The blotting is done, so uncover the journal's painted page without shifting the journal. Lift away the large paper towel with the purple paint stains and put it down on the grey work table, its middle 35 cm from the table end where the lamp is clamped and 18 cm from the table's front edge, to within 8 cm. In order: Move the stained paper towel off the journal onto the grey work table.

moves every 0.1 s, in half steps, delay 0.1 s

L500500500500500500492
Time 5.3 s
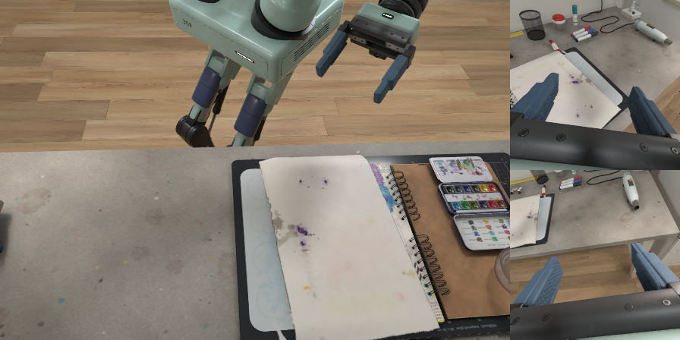C553 R427579416512556418401502486094e437510528 L540590362445544429423507563094e539504433

L500504488502498501500
L502512469504494500485
L503524442508486498500
L503536417513478498492
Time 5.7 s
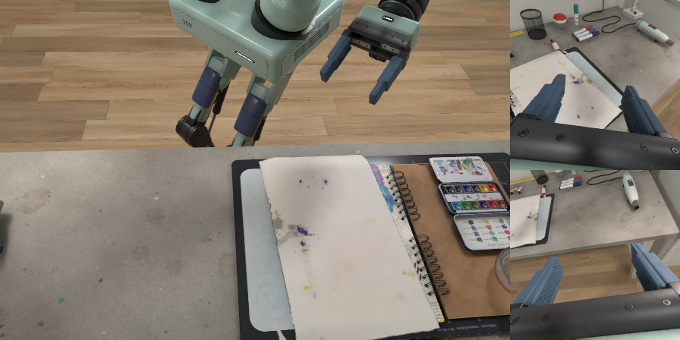C553 R427579416512556418401502486094e437510528 L540592358447545428421505561077e540504431

L505548402516470495500
L506558396519464495492
L508568397521460496500
L509576402522458494493
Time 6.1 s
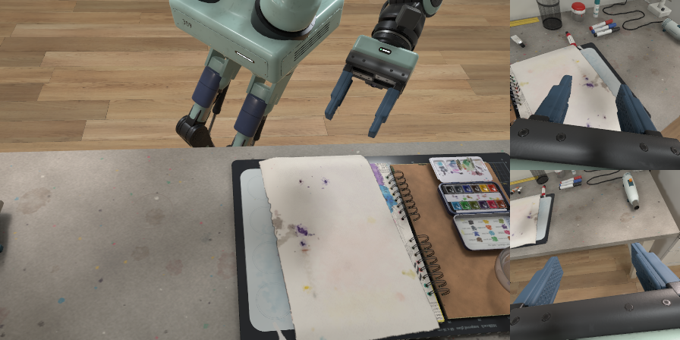C553 R427579416512556418401502486094e437510528 L541598344459552425413503550061e542506426

L509584411524458495500
L508594420524460495500
L506598432521462496500
L506600444518468496500
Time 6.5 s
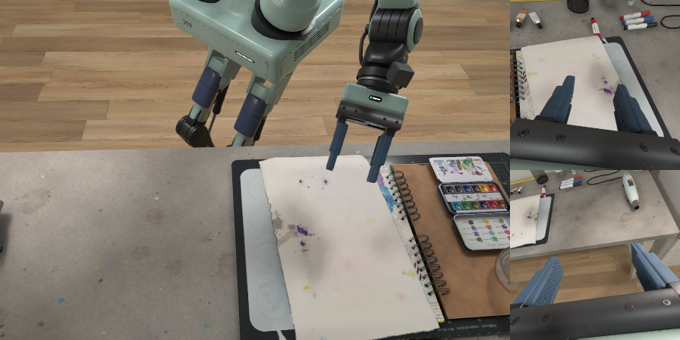C553 R427579416512556418401502486094e437510528 L542611330477562425405500530054e546511415

L504592456515474497500
L504582468
L502568476505490498500
L502554485
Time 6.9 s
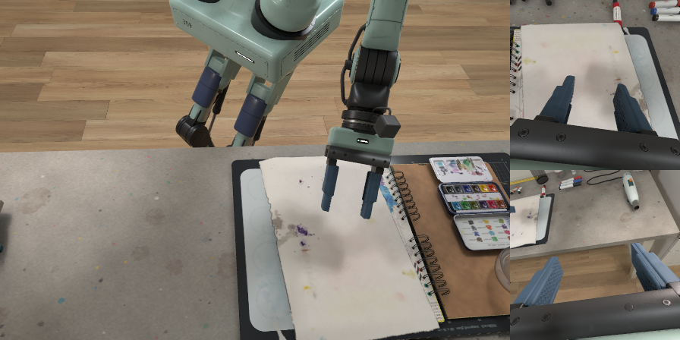C553 R427579416512556418401502486094e437510528 L543626323487568428401500517054e548519402

L499536490
hold
hold
hold
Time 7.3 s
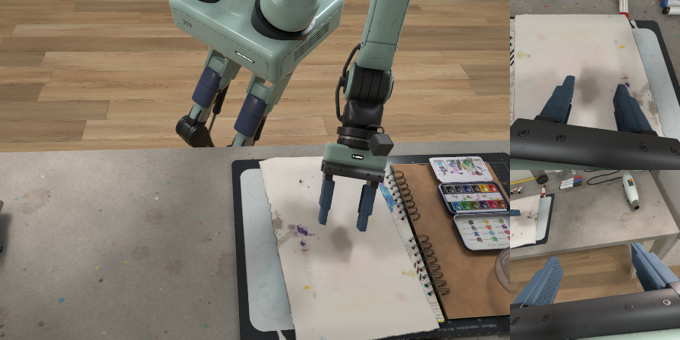C553 R427579416512556418401502486094e437510528 L542631321489568428401500516054e549524396

hold
L501502498
L501506498
L500510500
L500514500
L500514500
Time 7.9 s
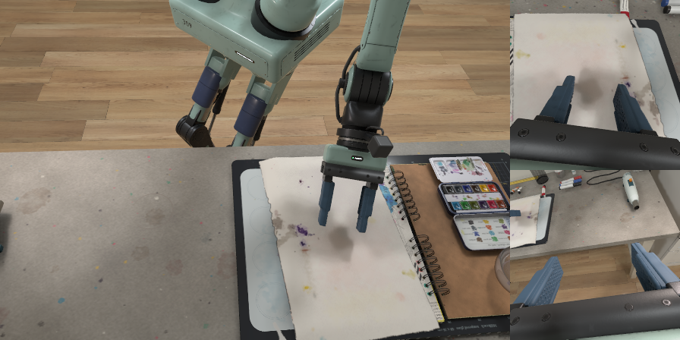C553 R427579416512556418401502486094e437510528 L543632321489568428401500516054e549524395

L500516500
L500516500
L500516500
L500516500
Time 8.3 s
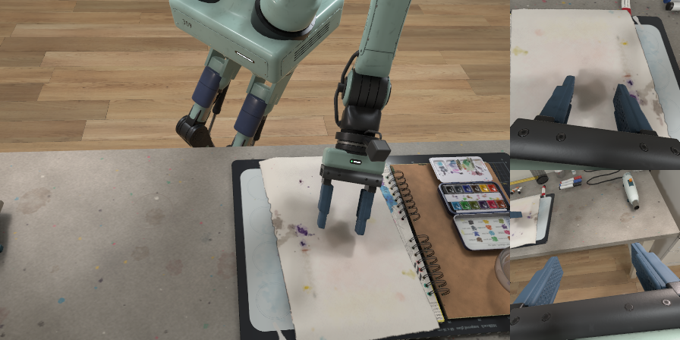C553 R427579416512556418401502486094e437510528 L542635321489568428401500516054e549526394

L500514500
L502516501
L502516501
L502518501
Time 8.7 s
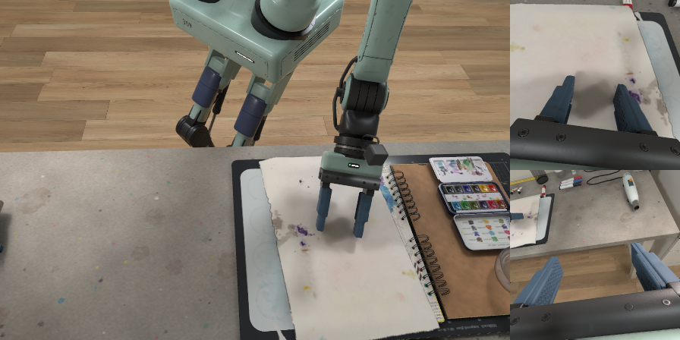C553 R427579416512556418401502486094e437510528 L542637321489568428401500516054e549528392

L500500500
hold
hold
hold
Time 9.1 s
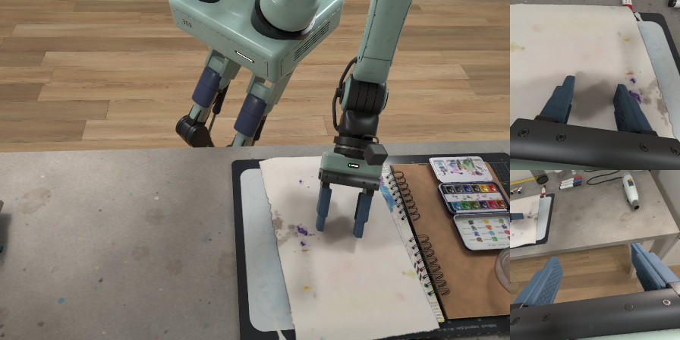C553 R427579416512556418401502486094e437510528 L542637321489568427401500516054e549528392

hold
hold
L502502501
L502504501
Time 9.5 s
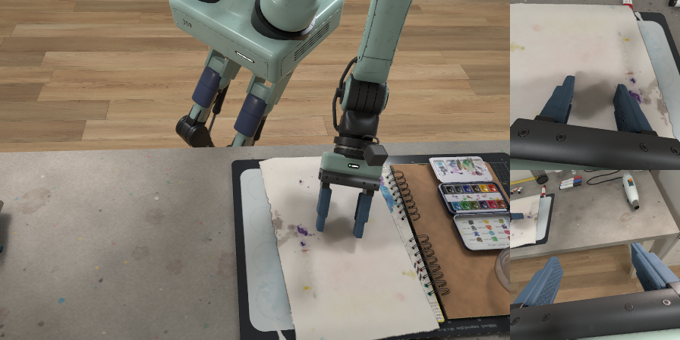C553 R427579416512556418401502486094e437510528 L542637321489568428401500516054e549528392

L502506501500500500490
L502508501500500500490
L501510503502500501490
L501510503502500501490
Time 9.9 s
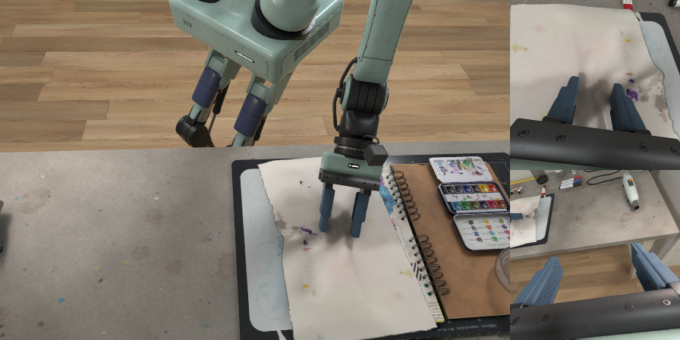C553 R427579416512556418401502486094e437510528 L542637321489568427401500516044e549528392

L499508502503500499492
hold
hold
hold
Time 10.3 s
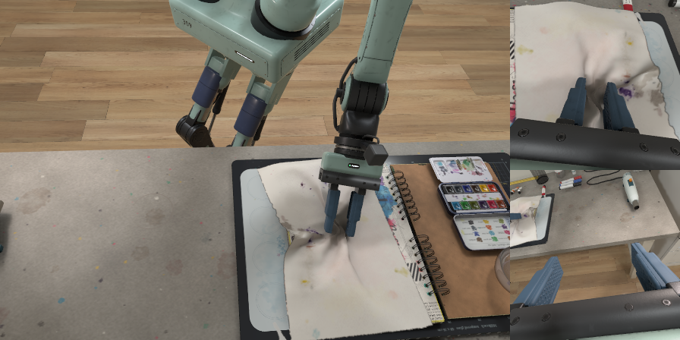C553 R427579416512556418401502486094e437510528 L543637321489568427401500516027e549528392

L499506502502500501490
L499506502502500501490
L502508501502500501492
L502508501502500501492
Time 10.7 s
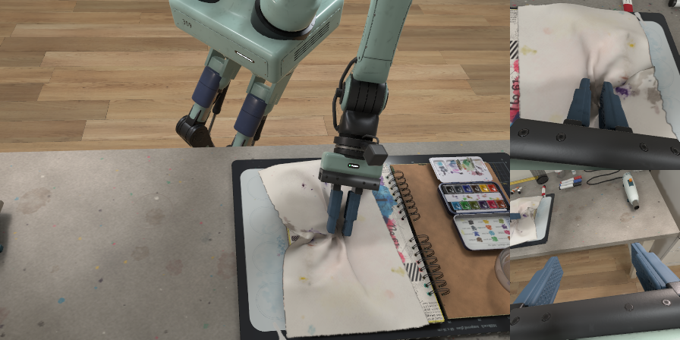C553 R427579416512556418401502486094e437510528 L542637321489568427401500516017e549528392

L502506501503500499495
hold
hold
L500508500
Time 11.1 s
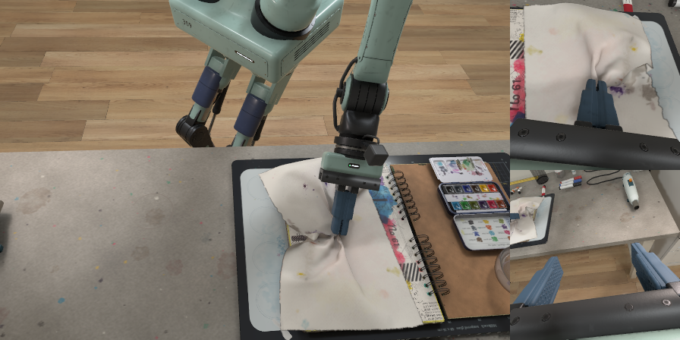C553 R427579416512556418401502486094e437510528 L542637321488568427401500516002e549528392

hold
hold
L500488500
L499466502
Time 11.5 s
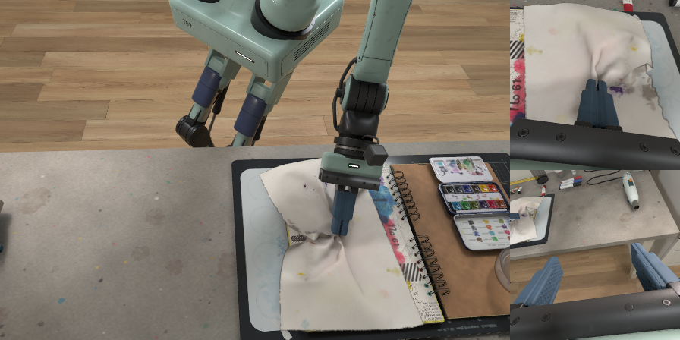C553 R427579416512556418401502486094e437510528 L542637321489568427401500516002e549528392

L498430499
L496400500
L493378501
L490368501
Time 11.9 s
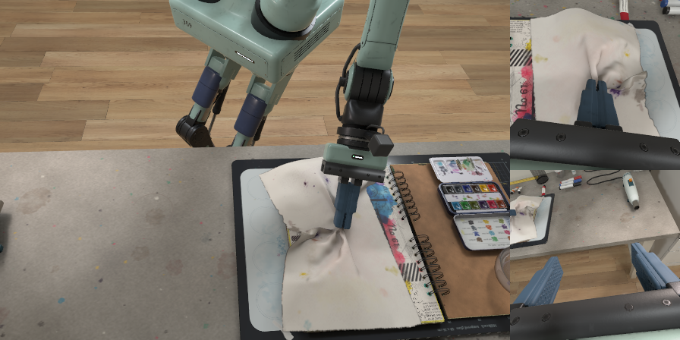C553 R427579416512556418401502486094e437510528 L542629321489568428401500516002e548522398

L482366499
L475368500
L464380498
L454396500
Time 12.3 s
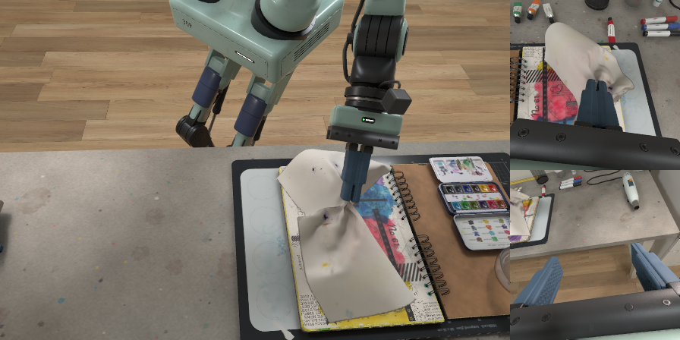C553 R427579416512556418401502486094e437510528 L540608321489568428401500516002e545512413

L448420498
L448440498
L462464499
L478482499
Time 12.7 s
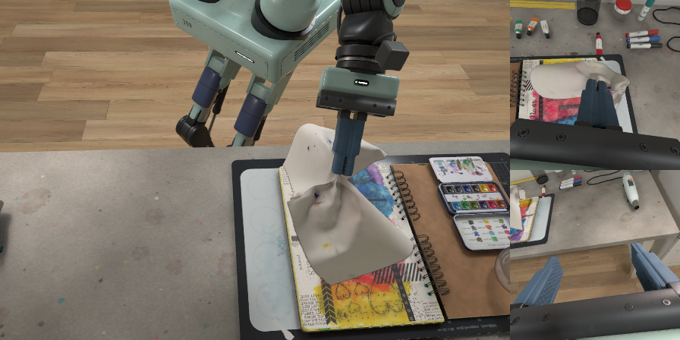C553 R427579416512556418401502486094e437510528 L533594321489568428401500516002e543507422

hold
L497498498499500502500
L498500499
hold
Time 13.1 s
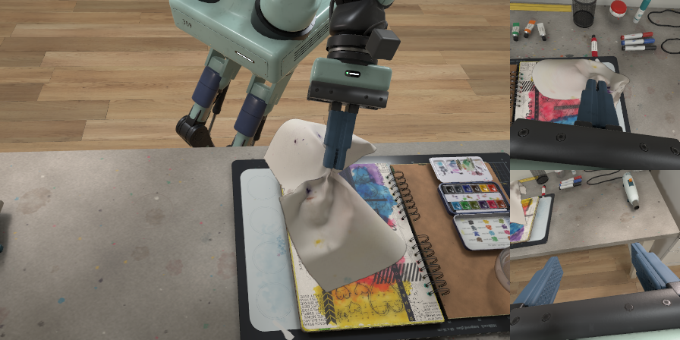C553 R427579416512556418401502486094e437510528 L530591321489568428401500515002e544507423

hold
hold
hold
hold
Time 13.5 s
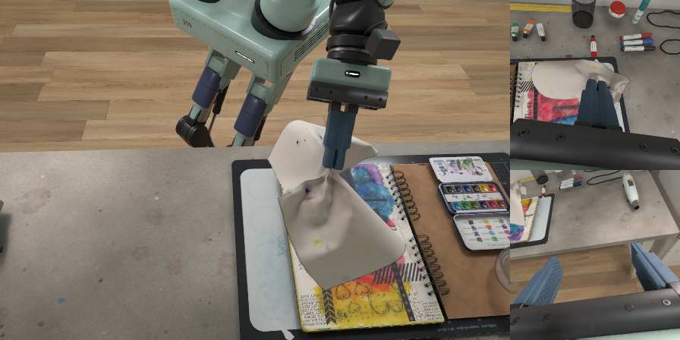C553 R427579416512556418401502486094e437510528 L530591321488568428401500516002e543507423

hold
hold
hold
hold
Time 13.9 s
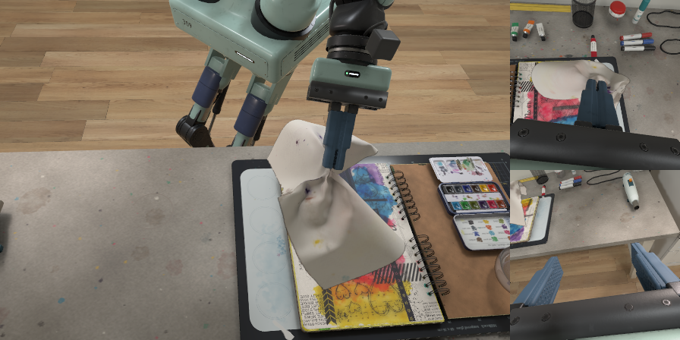C553 R427579416512556418401502486094e437510528 L530591321488568428401500516002e543507423

L486500501e483498497
L470500499e484496496
L457498499e491500495
L438498500500502500500e502504492
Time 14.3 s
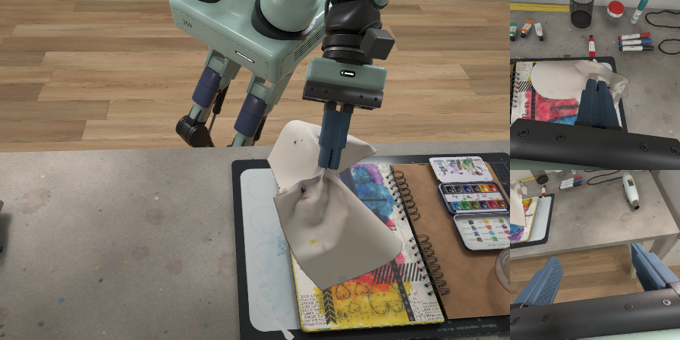C553 R427579416512556418401502486094e437510528 L527591321488568428401500515002e542507423

L410494497498504499500
L377492495496504500500
L353492493496506500500
L352496495495506502500
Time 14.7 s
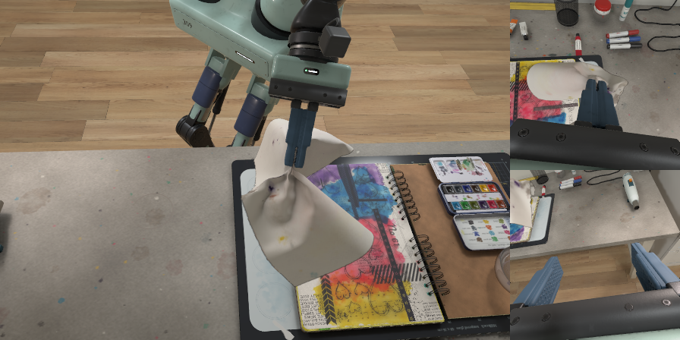C553 R427578416512556418401502486094e438510528 L514591321487568428402500517002e542507421

L353498496
L354504498497506501500
L354510498497508501500
L356520499497508501500
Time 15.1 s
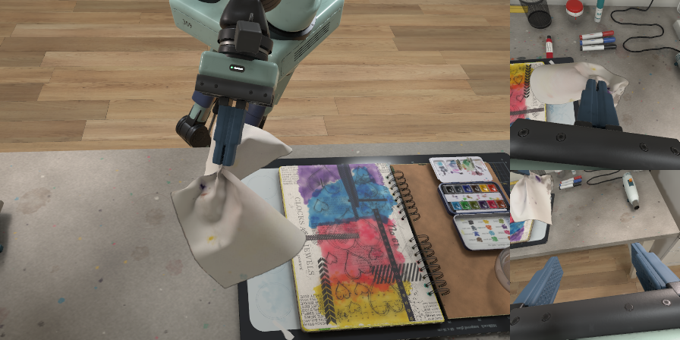C553 R427579416512556418401502486094e437510528 L491591320485567427402500520002e539510413

L359528498497508501500
L363542499497508501500
L370558498497508501500
L384580499497506501500
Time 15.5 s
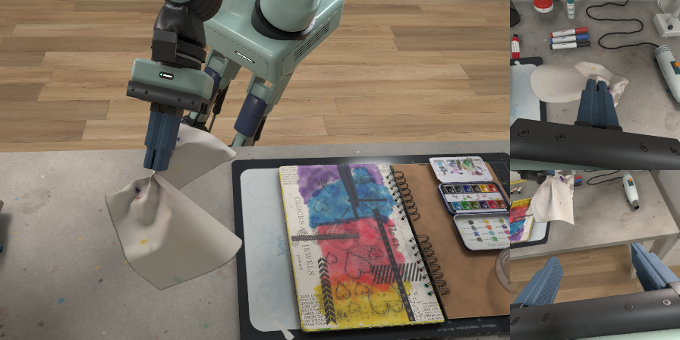C553 R427579416512556418401502486094e438510528 L469596320482566427403500524002e533517401

L402598498496506503500
L423616498497506501500
L445626499497506501500
L465628501
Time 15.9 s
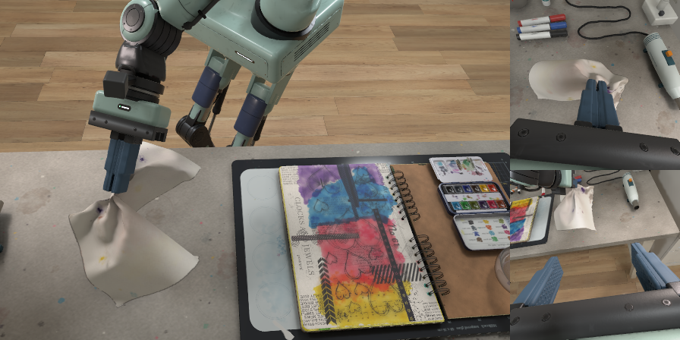C553 R427579416512556418401502486094e438510528 L454611320479565427404500527002e523528389

L480622503
L490608501
L496590500
L497572501
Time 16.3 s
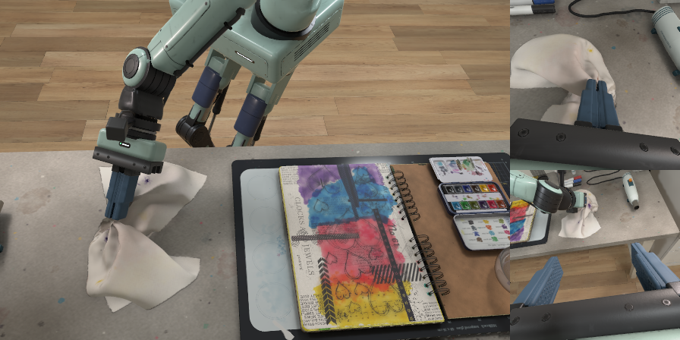C553 R427579416512556418401502486094e438510528 L450630320478565427404500529002e516541380

L500556500
L502538501
hold
hold
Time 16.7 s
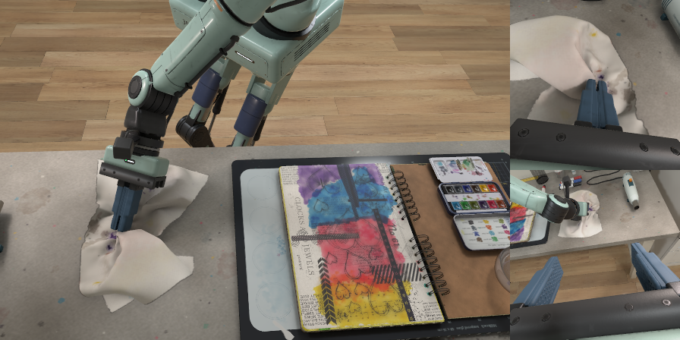C553 R427579416512556418401502486094e437510528 L450639320478565427404500529002e514548377

L500502500
hold
hold
L500500500500500500530
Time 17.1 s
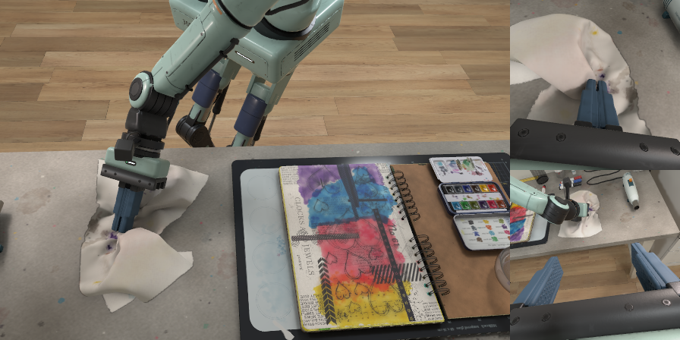C553 R427579416512556418401502486094e437510528 L450639320478565427404500529002e514548376

hold
hold
hold
L501490503
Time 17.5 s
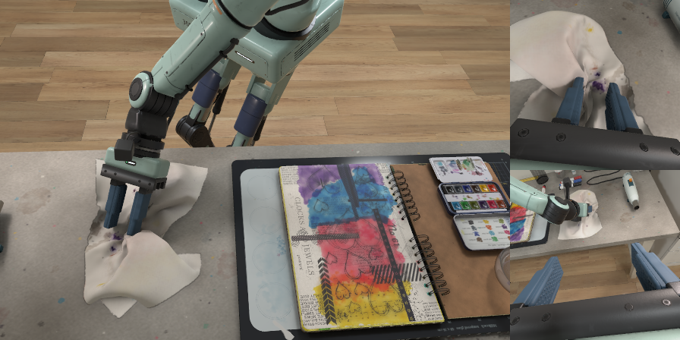C553 R427579416512556418401502486094e437510528 L450639320478565427404500529032e514548376

L502470508
L505444519500500500521
L510418535
L514402552500500500540
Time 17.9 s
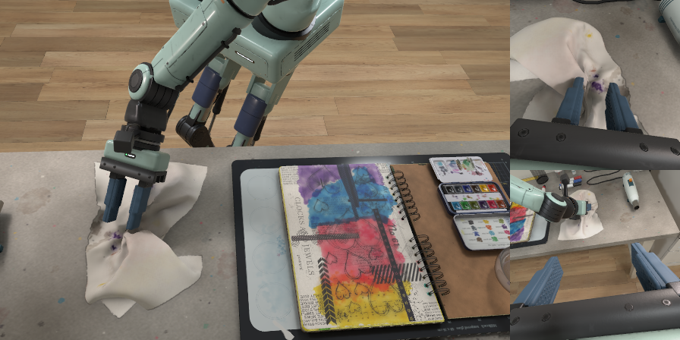C553 R427579416512556418401502486094e437510528 L450634322478564427404500529047e515545377

L519394568500500500521
L522400575500500500522
L522410575
L521426569
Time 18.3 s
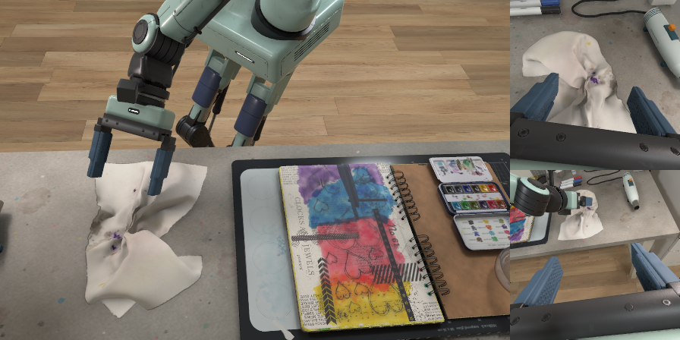C553 R427579416512556418401502486094e437510528 L453618332478564427404500529094e520532386

L518440558
L514456545
L508474527
hold
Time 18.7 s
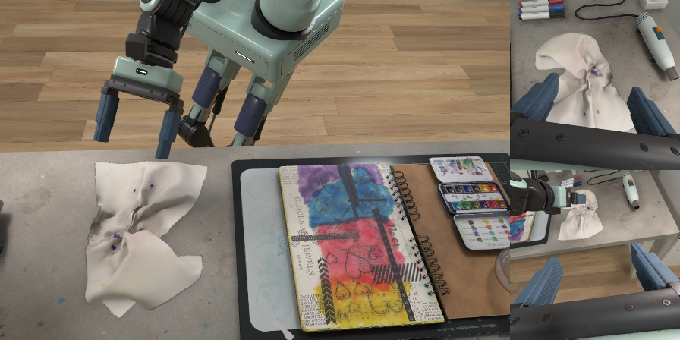C553 R427579416512556418401502486094e437510528 L456608341478564427404500529094e525521395

hold
hold
hold
hold
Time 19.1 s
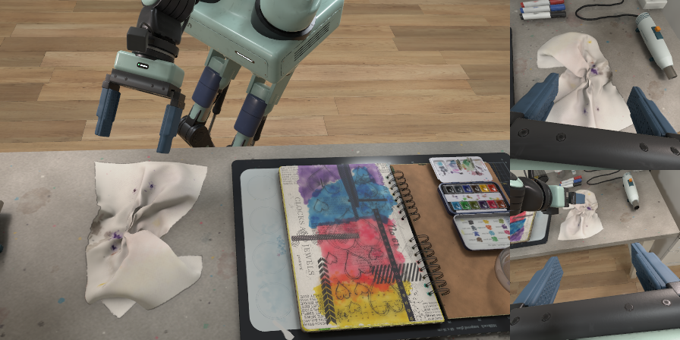C553 R427579416512556418401502486094e437510528 L456608342478564427404500529094e525521396

hold
hold
hold
hold
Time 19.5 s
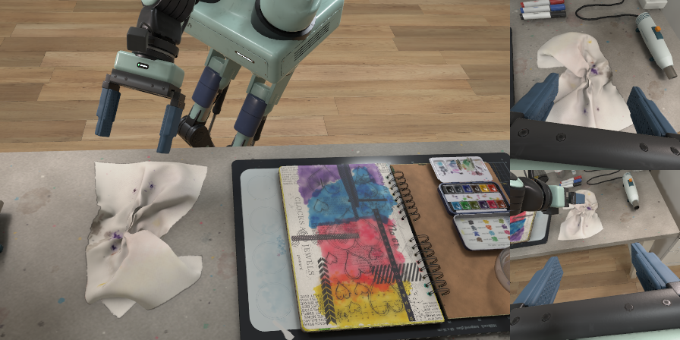C553 R427579416512556418401502486094e437510528 L456608342478564427404500529094e525521396

done
